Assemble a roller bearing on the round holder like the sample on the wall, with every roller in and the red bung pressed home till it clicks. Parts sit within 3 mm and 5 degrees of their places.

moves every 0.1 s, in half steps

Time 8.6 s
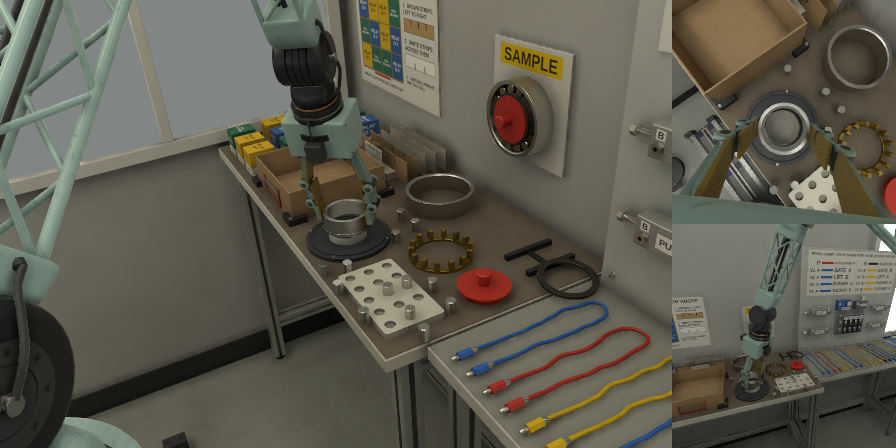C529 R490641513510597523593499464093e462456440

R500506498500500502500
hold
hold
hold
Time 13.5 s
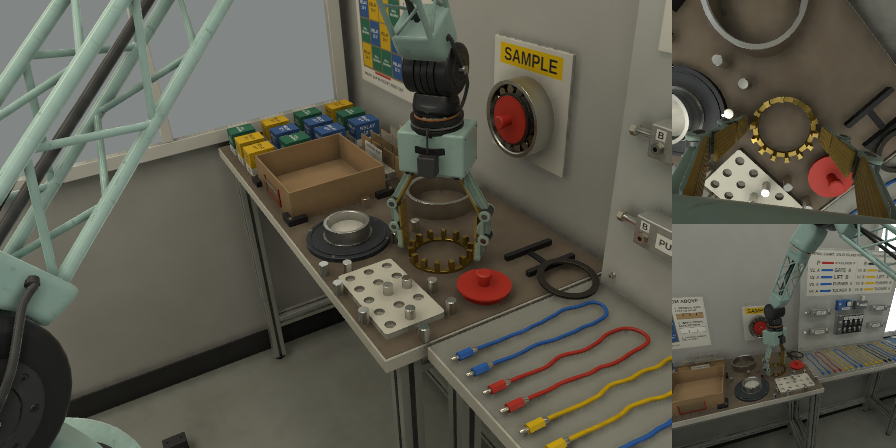C529 R534652492500600500589500454137e495470436

hold
hold
hold
hold
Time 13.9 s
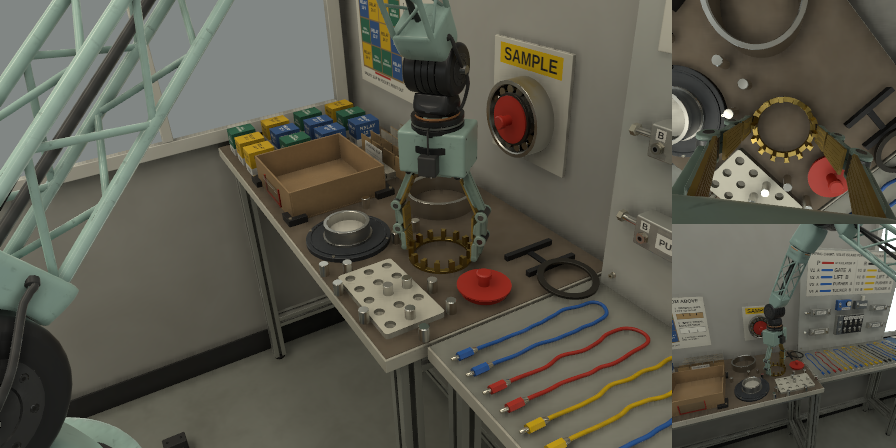C529 R534652492500600500589500454122e495471436

hold
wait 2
R500486500
R498466501
R481438510
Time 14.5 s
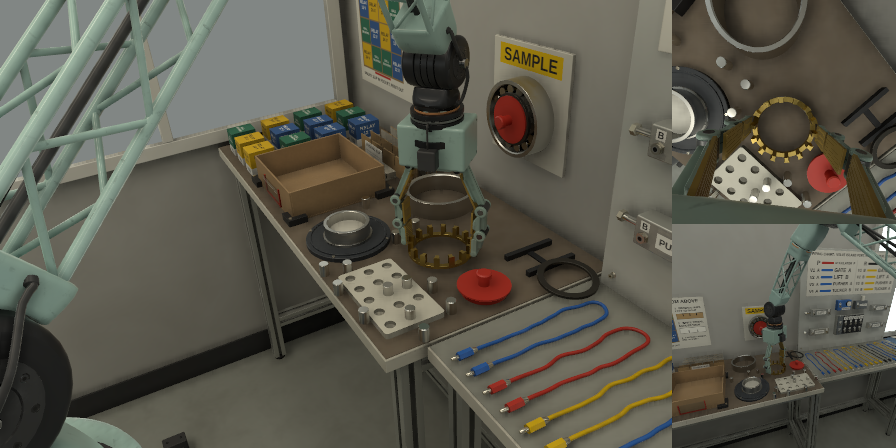C529 R534647492500600500589500454122e494469435

R464422520
R438440534
R417470546
R404494555
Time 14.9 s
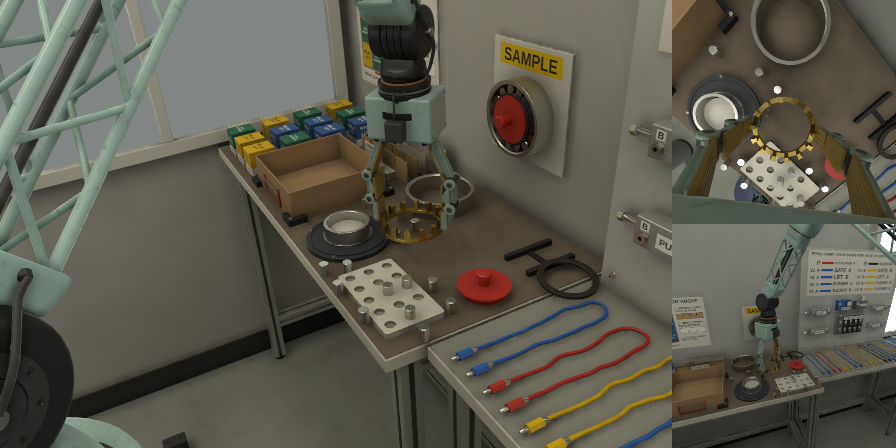C529 R519638499501600500589499454122e483461435

R402496554
R405498553
R407500551
R416500547
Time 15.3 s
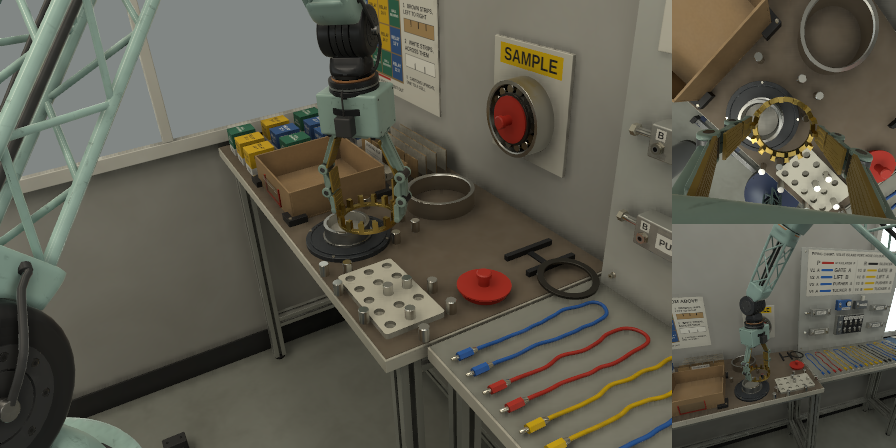C529 R499638510501600499589499454122e470461442

R428500540
R453506525
R476512513
R493512504
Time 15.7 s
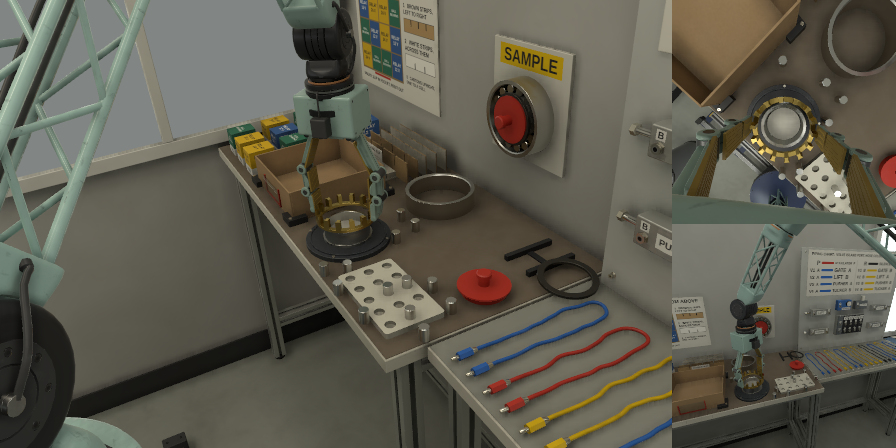C529 R490640515501600500589499454122e463463446

R498506500
hold
hold
hold
R500510498
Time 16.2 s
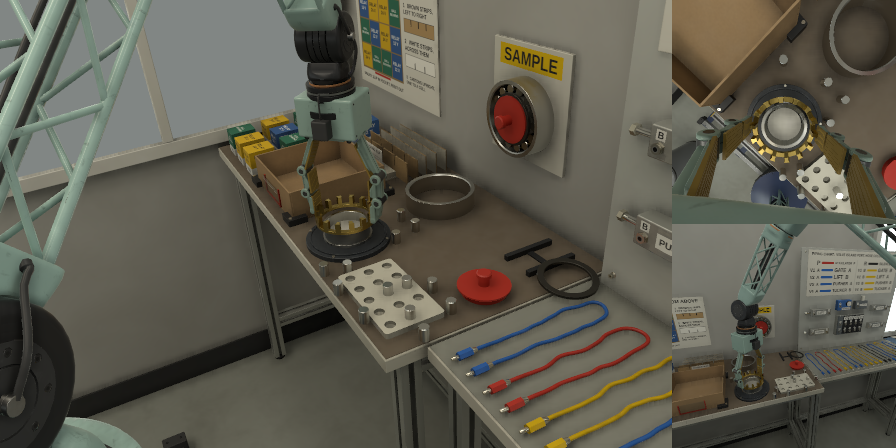C529 R490640515500600500589500454122e464463446

R500522498
R502532499
R500530500
R500526500
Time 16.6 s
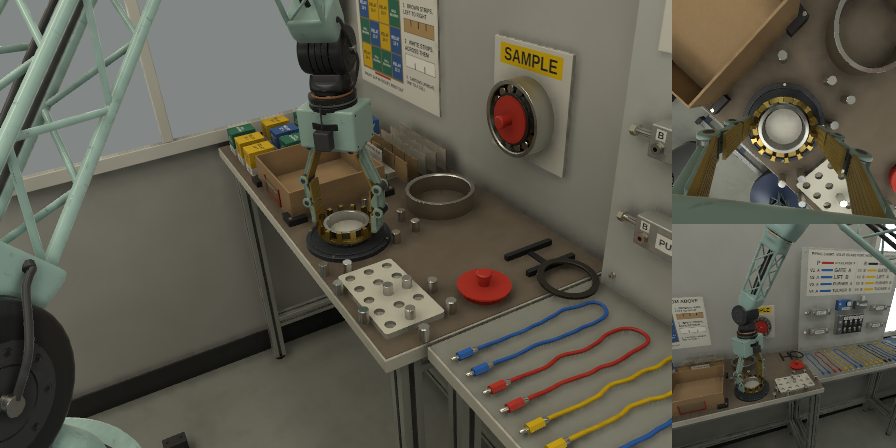C529 R490645515500600500589500454122e465467449

R500518500
R500510500
R500504500
hold
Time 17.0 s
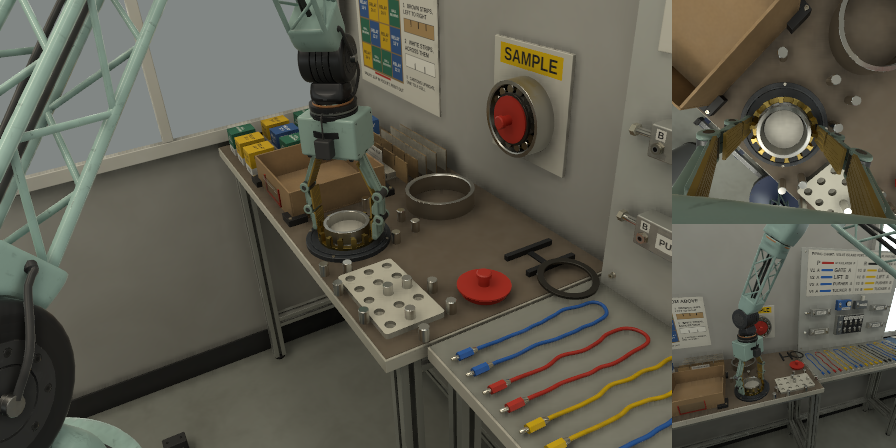C529 R490649515500600500589500454122e466469450

hold
hold
R500502500500500500513
hold
hold
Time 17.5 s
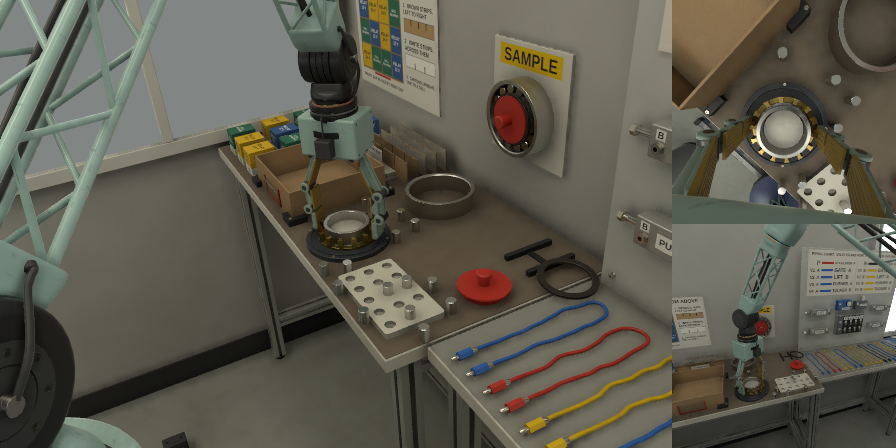C529 R490649515500600500589500454122e466469450

hold
hold
hold
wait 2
R500484500
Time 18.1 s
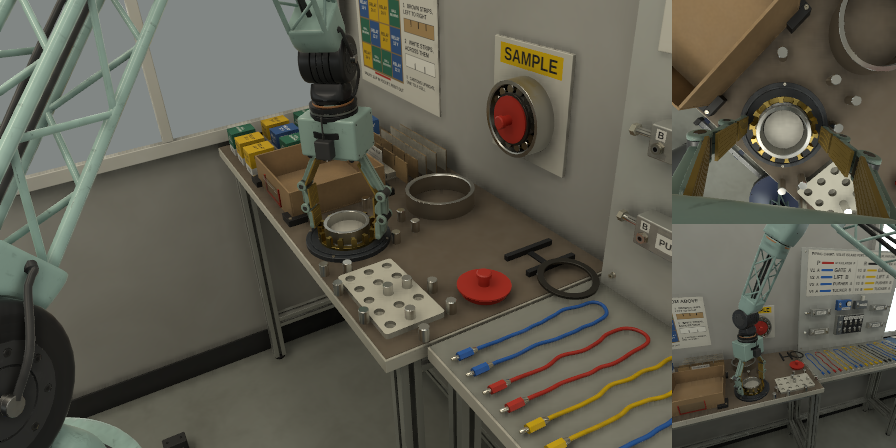C529 R490649515500600500589500454135e466469451

R500468498
R507454496
R518454494500500500477
R527464492
